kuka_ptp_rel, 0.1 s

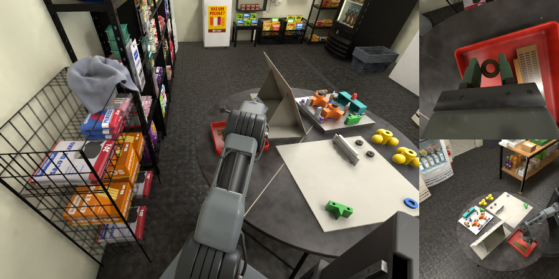R joints 73 59 60 36 79 56, 327 -500 55, 49 39 -78, 62 -79 0, 36. Torso joints 379. Base. Head -54 43. Camera -12 99 673, 43 -59 -68, -81 -58 0

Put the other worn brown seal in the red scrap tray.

PTP_REL {A1 0.01, A2 0.33, A3 0.15, A4 0.05, A5 -0.37, A6 -0.30}
GRIP(0.0)
